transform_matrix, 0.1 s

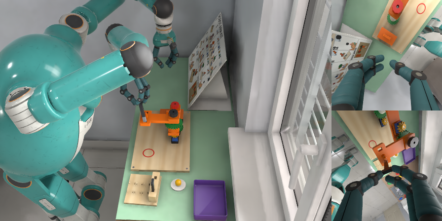R 317 20 274, 27 -33 -90, 87 -31 37, 9, tips 0 -16 145, 12 18 147, -12 3 143. L 397 270 262, 1 0 -100, -88 -47 -1, 11, tips 0 15 145, 12 -14 147, -12 -14 147. Base. Camera 494 -1020 1114, -6 76 -65, 100 6 -3
right matrix: 0.405 0.874 0.269 0.317 0.891 -0.311 -0.331 0.020 -0.205 0.374 -0.904 0.274; gripper: 0.009; thumb: 0.000 -0.016 0.145; index: 0.012 0.018 0.147; middle: -0.012 0.003 0.143
left matrix: 0.466 -0.885 0.007 0.397 -0.885 -0.466 -0.002 0.270 0.005 -0.005 -1.000 0.262; gripper: 0.011; thumb: 0.000 0.015 0.145; index: 0.012 -0.014 0.147; middle: -0.012 -0.014 0.147
base: 0.000 0.000 0.000

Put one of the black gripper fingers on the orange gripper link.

right matrix: 0.401 0.886 0.230 0.320 0.899 -0.334 -0.282 0.016 -0.173 0.320 -0.931 0.275; gripper: 0.000; thumb: 0.000 -0.006 0.141; index: 0.012 -0.001 0.139; middle: -0.012 0.003 0.142
left gripper: 0.012; thumb: 0.000 0.016 0.146; index: 0.012 -0.013 0.147
